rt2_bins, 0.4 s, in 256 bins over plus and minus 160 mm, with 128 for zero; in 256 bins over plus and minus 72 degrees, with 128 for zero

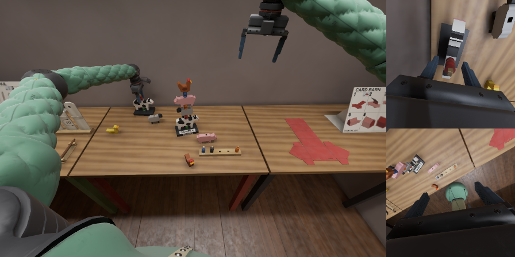R 762 -28 546, 0 0 -100, 0 -100 0, 110. L 919 673 128, 1 0 -100, -97 -24 -1, 56. Base. Camera 145 29 739, 68 21 -70, 30 -96 0

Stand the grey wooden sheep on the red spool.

0 128 128 128 128 128 128 0 127 125 164 128 128 129 126 128 128 128
